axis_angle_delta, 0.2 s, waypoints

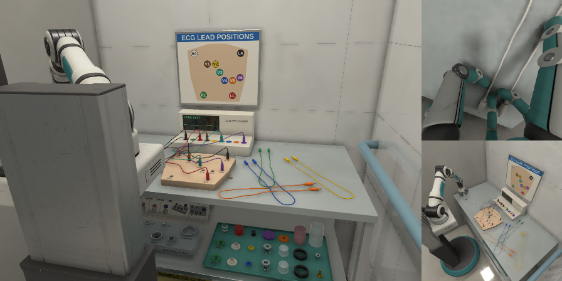R 444 466 -1, 0 0 -100, -92 39 0, 23, tips 0 -20 132, 113 -37 129, 11 16 132, -11 16 132, -113 -37 129. Base. Camera -583 -429 570, 91 22 -35, 23 -97 -3

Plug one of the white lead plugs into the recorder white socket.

position: 0.0 -0.1 -0.3; rotation: -0.95 0.25 -0.22 0.1; gripper: 2.3; thumb: 0.0 0.1 0.1; index: 0.0 0.0 0.0; middle: 0.0 -0.1 0.1; ring: 0.0 -0.1 0.1; little: 0.0 0.0 0.0
base: 0.0 0.0 0.0
